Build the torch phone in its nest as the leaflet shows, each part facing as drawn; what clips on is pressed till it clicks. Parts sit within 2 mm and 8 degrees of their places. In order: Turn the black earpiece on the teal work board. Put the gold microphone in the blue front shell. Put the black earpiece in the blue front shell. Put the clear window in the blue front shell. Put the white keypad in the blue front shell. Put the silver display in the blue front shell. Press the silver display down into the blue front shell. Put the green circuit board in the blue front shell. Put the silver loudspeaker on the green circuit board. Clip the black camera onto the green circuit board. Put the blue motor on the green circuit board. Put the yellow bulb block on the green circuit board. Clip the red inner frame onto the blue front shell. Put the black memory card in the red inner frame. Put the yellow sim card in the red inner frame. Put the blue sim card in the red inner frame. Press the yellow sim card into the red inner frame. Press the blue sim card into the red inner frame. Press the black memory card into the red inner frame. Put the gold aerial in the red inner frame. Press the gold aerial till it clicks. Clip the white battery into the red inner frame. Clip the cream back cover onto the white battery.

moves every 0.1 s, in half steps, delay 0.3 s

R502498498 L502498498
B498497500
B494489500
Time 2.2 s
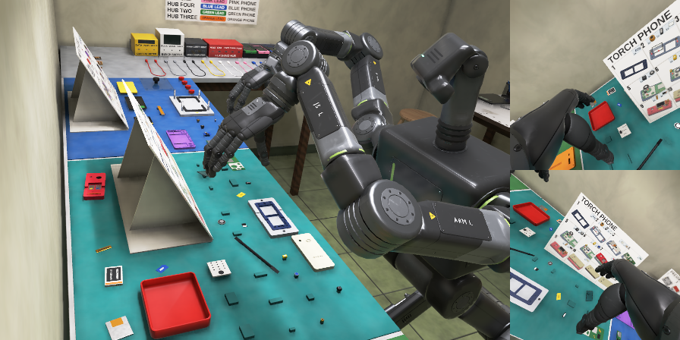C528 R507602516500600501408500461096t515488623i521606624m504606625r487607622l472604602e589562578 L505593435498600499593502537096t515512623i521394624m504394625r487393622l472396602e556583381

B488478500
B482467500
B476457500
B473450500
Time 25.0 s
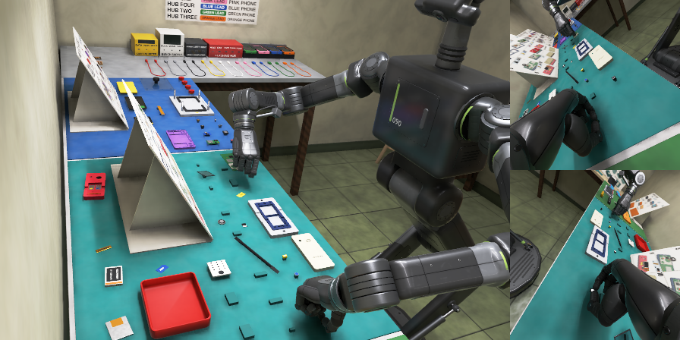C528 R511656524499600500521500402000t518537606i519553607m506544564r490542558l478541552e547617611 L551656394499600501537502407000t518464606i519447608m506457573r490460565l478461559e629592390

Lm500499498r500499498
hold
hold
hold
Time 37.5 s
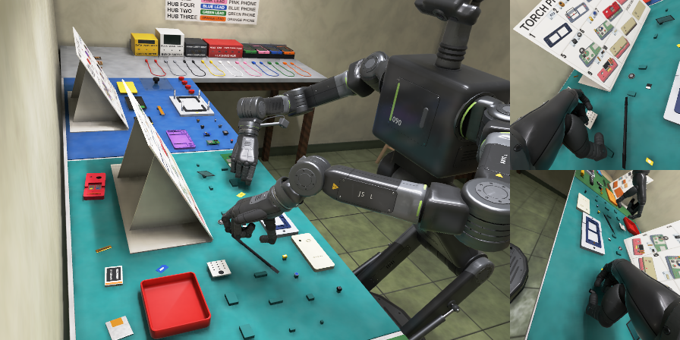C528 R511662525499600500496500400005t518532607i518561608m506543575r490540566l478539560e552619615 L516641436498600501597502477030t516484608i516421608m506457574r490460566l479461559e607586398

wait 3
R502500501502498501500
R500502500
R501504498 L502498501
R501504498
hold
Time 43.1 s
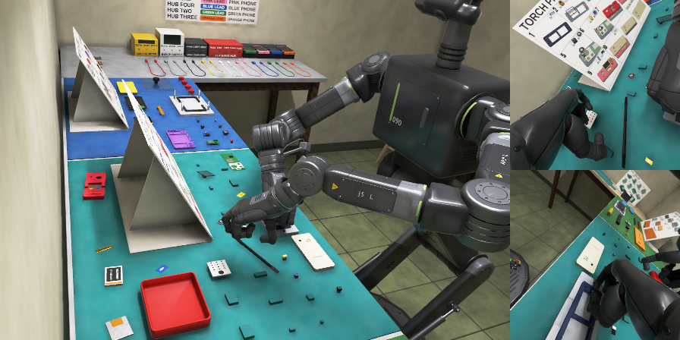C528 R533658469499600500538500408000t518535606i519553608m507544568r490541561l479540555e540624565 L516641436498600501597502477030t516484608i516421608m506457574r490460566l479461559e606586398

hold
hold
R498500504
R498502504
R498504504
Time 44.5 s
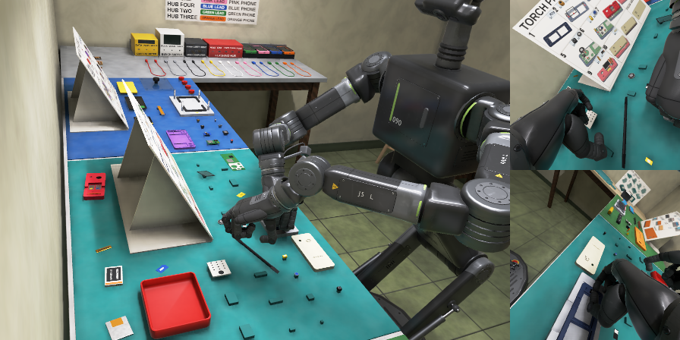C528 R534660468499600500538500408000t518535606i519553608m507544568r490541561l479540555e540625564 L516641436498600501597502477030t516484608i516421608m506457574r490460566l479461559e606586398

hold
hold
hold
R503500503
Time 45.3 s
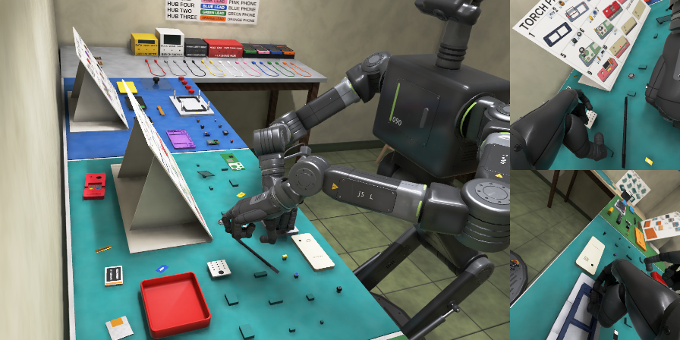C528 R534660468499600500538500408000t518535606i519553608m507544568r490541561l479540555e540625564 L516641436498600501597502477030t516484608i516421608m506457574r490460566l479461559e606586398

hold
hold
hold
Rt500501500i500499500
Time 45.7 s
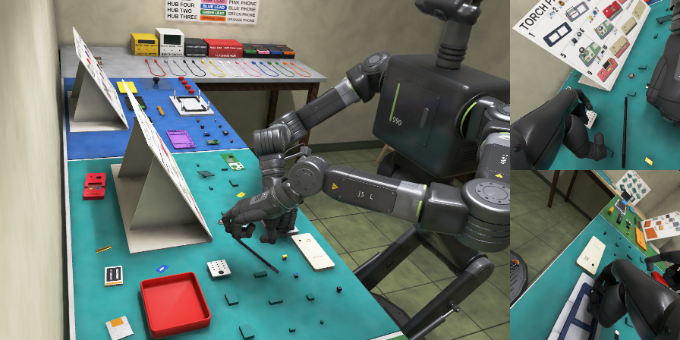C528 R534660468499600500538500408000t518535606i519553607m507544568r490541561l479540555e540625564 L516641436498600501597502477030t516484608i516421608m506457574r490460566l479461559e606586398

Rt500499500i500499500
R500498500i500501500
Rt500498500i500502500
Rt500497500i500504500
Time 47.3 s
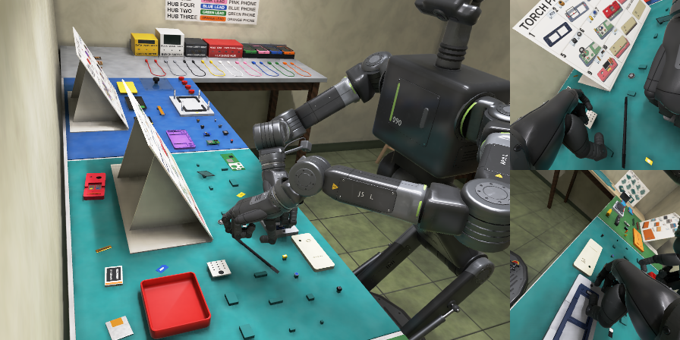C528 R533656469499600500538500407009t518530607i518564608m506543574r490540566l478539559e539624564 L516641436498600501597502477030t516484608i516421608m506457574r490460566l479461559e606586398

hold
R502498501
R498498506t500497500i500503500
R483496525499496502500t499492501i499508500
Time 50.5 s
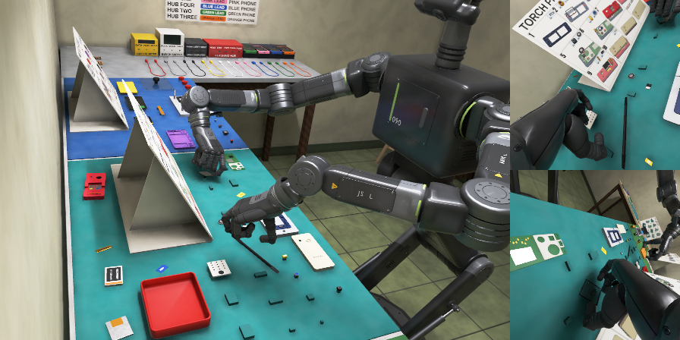C528 R480660528481596480576501435029t516516607i516577608m506543574r490540566l478539559e533611591 L516641436498600501597502477030t516484608i516421608m506457574r490460566l479461559e606586398

R503508499
R504506502
hold
R502500501
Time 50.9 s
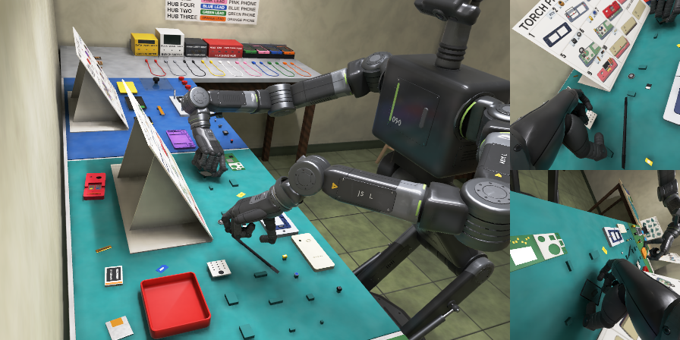C528 R480660528481596480576501435029t516516607i516577608m506543574r490540566l478539559e533611590 L516641436498600501597502477030t516484608i516421608m506457574r490460566l479461559e606586398

hold
hold
hold
Rt500506499i500495500
hold
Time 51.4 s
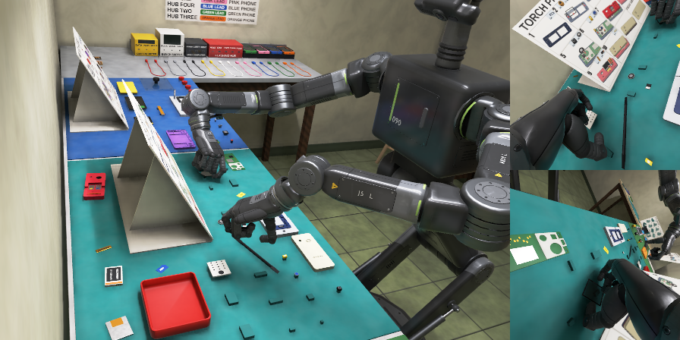C528 R480662528481596480576501435029t516516607i516577608m506543574r490540566l478539559e534611590 L516641436498600501597502477030t516484608i516421608m506457574r490460566l479461559e606586398

Ri501495500
Ri501495500
Ri501495500
Rt500501500i500495500
Rt500498500i500499499
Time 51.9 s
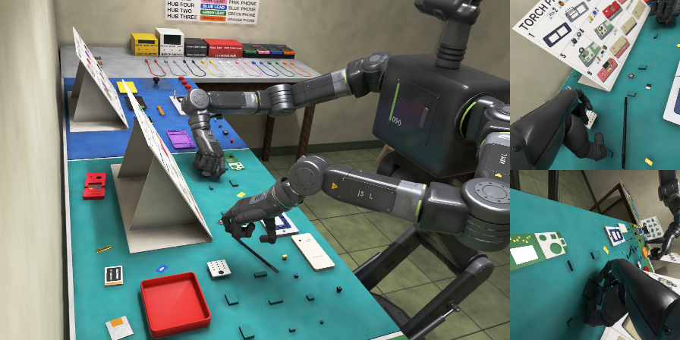C528 R480662528481596480576501435021t516522606i517573608m506543574r490540566l478539559e534611590 L516641436498600501597502477030t516484608i516421608m506457574r490460566l479461559e606586398

Rt500500499i500499499m501500498r500500498l501500499
Rm501500497r500500497l501500498
Rt500503500i500497500
Rm500500497r500500497l500500498
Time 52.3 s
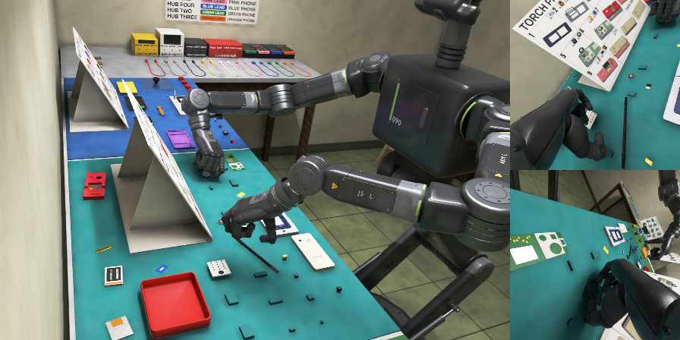C528 R480662528481596480576501435020t516521606i517569608m506543574r490540566l478539559e534611590 L516641436498600501597502477030t516484608i516421608m506457574r490460566l479461559e606586398

Rm500500497l500501498
Rr500501498
Ri501496498
Ri501496499m500501499
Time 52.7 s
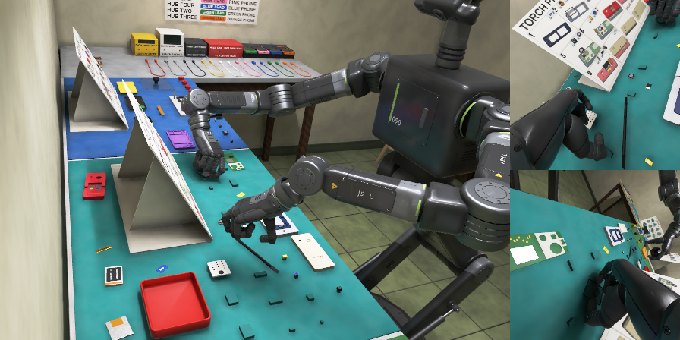C528 R480662528481596480576501435019t516522607i517569608m507543571r490540563l479539557e534611590 L516641436498600501597502477030t516484608i516421608m506457574r490460566l479461559e606586398

hold
hold
R503492499
R503486499
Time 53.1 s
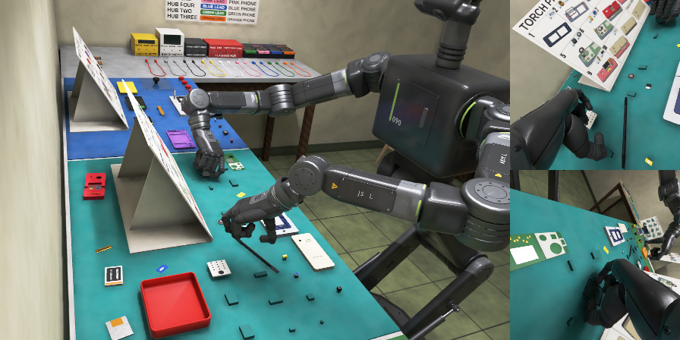C528 R480662528481596480576501435018t517522607i517568608m507543569r490541561l479540555e534611590 L516641436498600501597502477030t516484608i516421608m506457574r490460566l479461559e606586398

R502478501
R504474502
R509470500
R514470497
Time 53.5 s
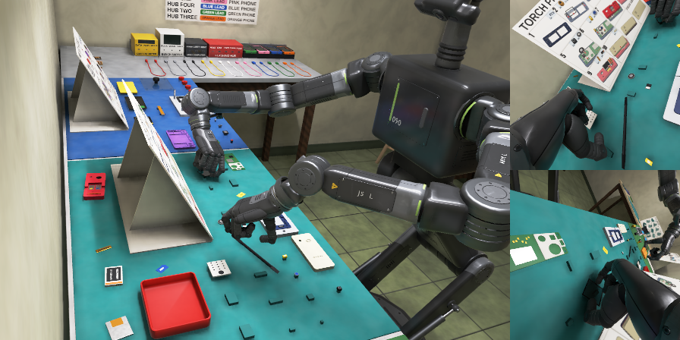C528 R480661528481596480576501435019t517522607i517568608m507544568r490541561l479540555e533611590 L515641436498600501597502477030t516484608i516421608m506457574r490460566l479461559e606586398

R513478499
hold
hold
hold
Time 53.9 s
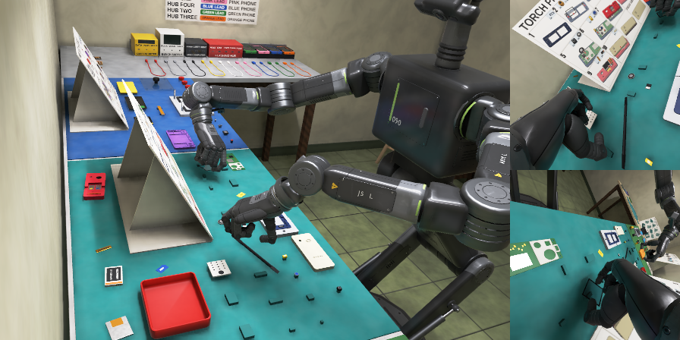C528 R481655528481596480576501435019t517523607i517568608m507544568r490541561l479540555e533610592 L516641436498600501597502477030t516484608i516421608m506457574r490460566l479461559e606586398

R517496486500514496500
R532492472501530492500
R542490464505538489500e516514524
R541488465505538489500
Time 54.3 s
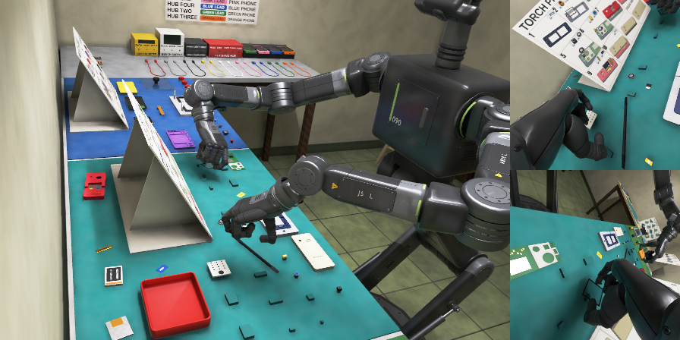C528 R482654528481596480576501435019t517523607i517568608m507544568r490541561l479540555e534610593 L516641436498600501597502477030t516484608i516421608m506457574r490460566l479461559e606586398

R541490465503538488500
R539492465503538488500
R539492465503538488500
R539492465502538490500
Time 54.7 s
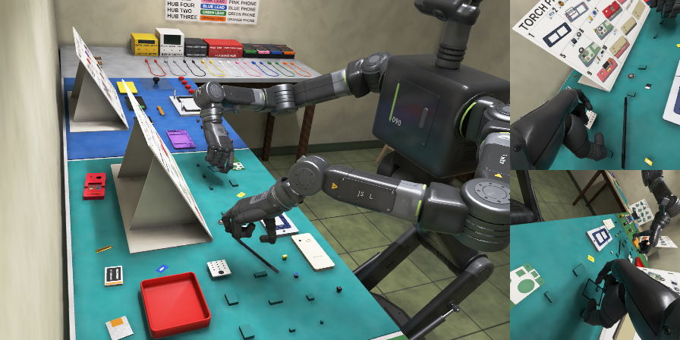C528 R488653523483597485562499421019t517523607i517568608m507544568r490541561l479540555e536613597 L516641436498600501597502477030t516484608i516421608m506457574r490460566l479461559e606586398

R539492465503540493500
R537496466502540494500
R535498465502540496500
R535500465498538499500
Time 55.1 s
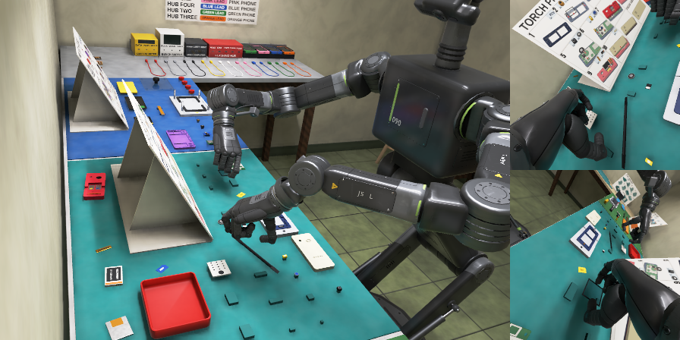C528 R496652515489599492536497407019t517523607i517568608m507544568r490541561l479540555e539616599 L516641436498600501597502477030t516484608i516421608m506457574r490460566l479461559e606586398

R535498465497538501500
R535500465500540500500
R533498464500540500500
R533498464500540500500
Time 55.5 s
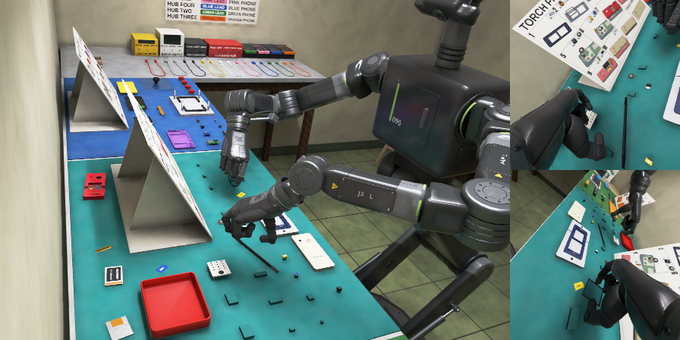C528 R502652508489599496509497400019t517523607i517568608m507544568r490541561l479540555e541618600 L516641436498600501597502477030t516484608i516421608m506457574r490460566l479461559e606586398

R534500467500540500500
R534500467500540500500
R534500467500540500500
R533498464500540500500
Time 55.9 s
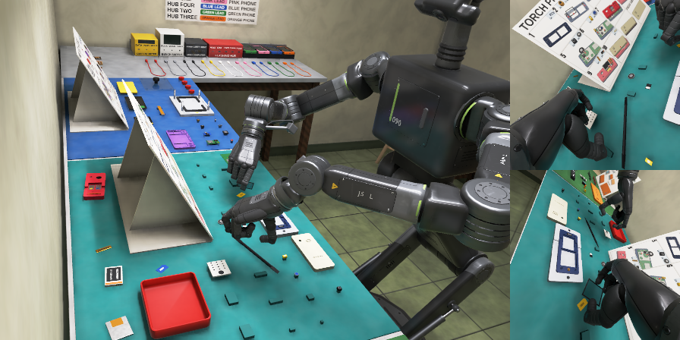C528 R508652501489599499481497402019t517523607i517568608m507544568r490541561l479540555e543622597 L516641436498600501597502477030t516484608i516421608m506457574r490460566l479461559e606586398

R533498464500540500500
R533498464499540502500
R532502466499540502500
R530504465500540500500
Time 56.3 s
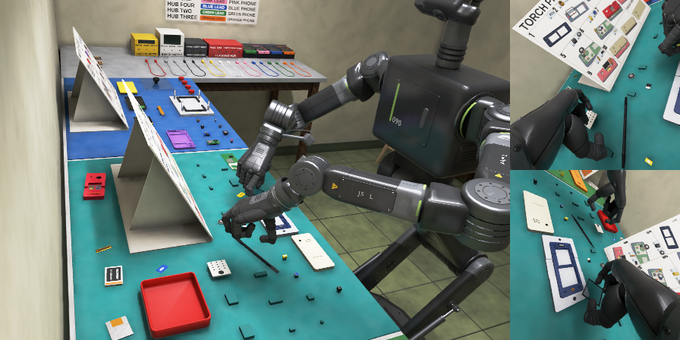C528 R513653495489599502455497411019t517523607i517568608m507544568r490541561l479540555e545628589 L516641436498600501597502477030t516484608i516421608m506457574r490460566l479461559e606586398

R530504465500540500500
R528506466502540501500
R527508468502540501500
R529510469500538500500
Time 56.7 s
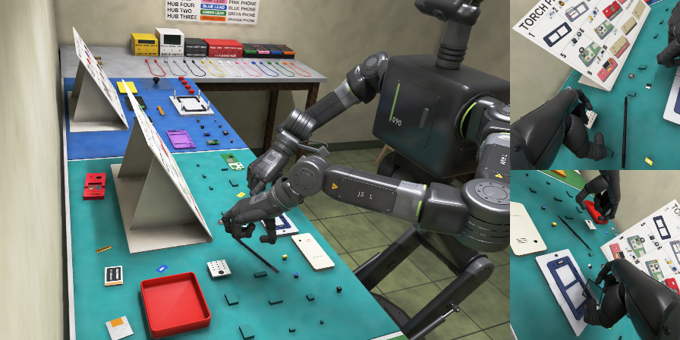C528 R519653488490599505432497427019t517523607i517568608m507544568r490541561l479540555e548633577 L516641436498600501597502477030t516484608i516421608m506457574r490460566l479461559e606586398

R527516468500534500500
R524522469500528500500
R515518480500516500500
hold
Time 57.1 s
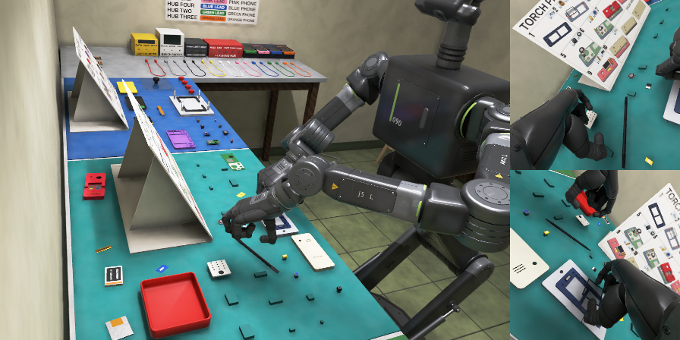C528 R524655482492599508414497448019t517523607i517568608m507544568r490541561l479540555e552637563 L516641436498600501597502477030t516484608i516421608m506457574r490460566l479461559e606586398

R502500501499502502500
hold
hold
hold
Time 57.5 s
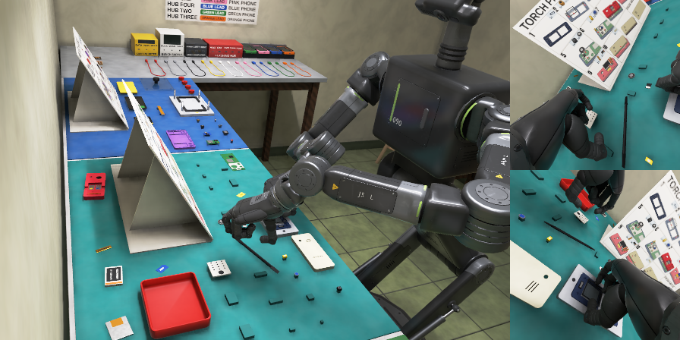C528 R527658478493599509408497460019t517523607i517568608m507544568r490541561l479540555e556639557 L516641436498600501597502477030t516484608i516421608m506457574r490460566l479461559e606586398

R500500504
R499504506
R499506506
R501504503
hold
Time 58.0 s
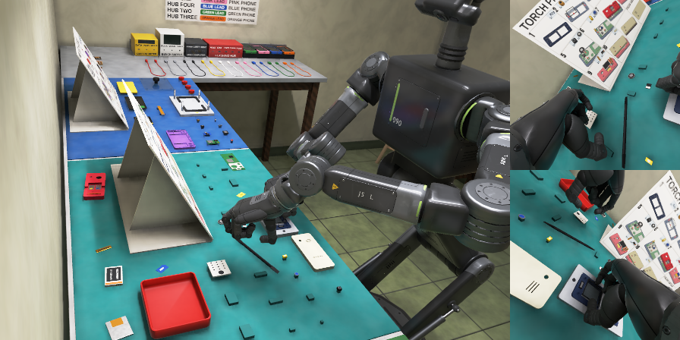C528 R527659478492599508408496461019t517523607i517568608m507544568r490541561l479540555e556639557 L516641436498600501597502477030t516484608i516421608m506457574r490460566l479461559e606586398

hold
hold
hold
hold
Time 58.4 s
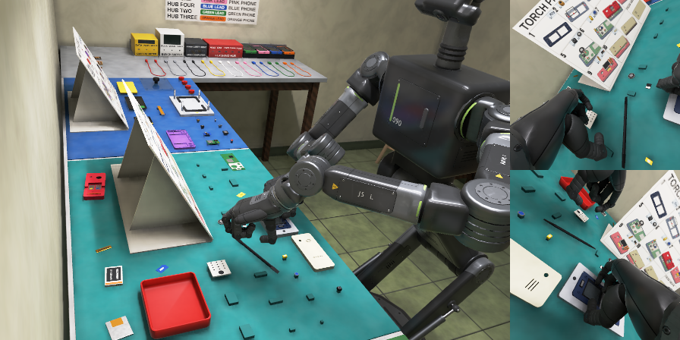C528 R527660479492599508408496461019t517523607i517568608m507544568r490541561l479540555e556639557 L516641436498600501597502477030t516484608i516421608m506457574r490460566l479461559e606586398

R500498504
hold
R500498504501500498500
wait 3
R500498500
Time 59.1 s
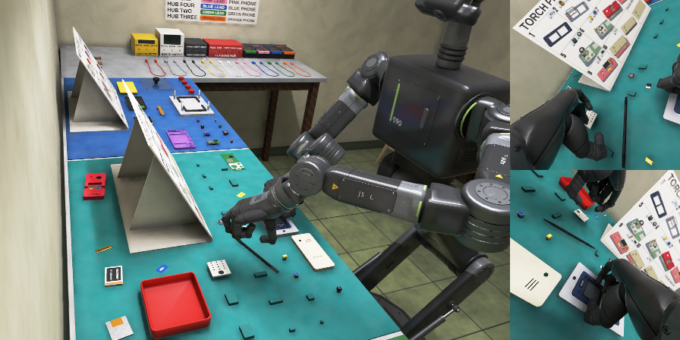C528 R527660479493599508408496461019t517523607i517568608m507544568r490541561l479540555e556639558 L516641436498600501597502477030t516484608i516421608m506457574r490460566l479461559e606586398

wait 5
R504498502
R502500501
hold
R501502503
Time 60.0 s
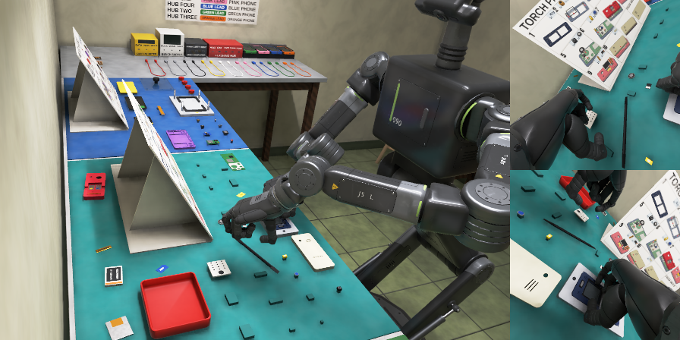C528 R527660479493599509408497461019t517523607i517568608m507544568r490541561l479540555e556639557 L516641436498600501597502477030t516484608i516421608m506457574r490460566l479461559e606586398

hold
hold
hold
hold
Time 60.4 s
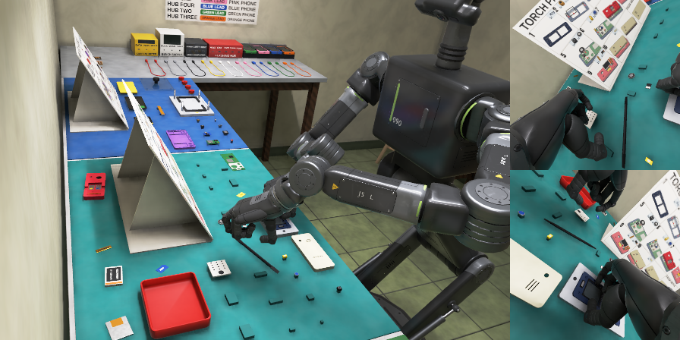C528 R527660478493599509408497461019t517523607i517568608m507544568r490541561l479540555e557639557 L516641436498600501597502477030t516484608i516421608m506457574r490460566l479461559e606586398

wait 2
R500500504
Rt500501499i500497499
Ri500499500
Rt500499500i500501500
Rt499498500i500502500
Rt499497500i500503500
Rt499496500
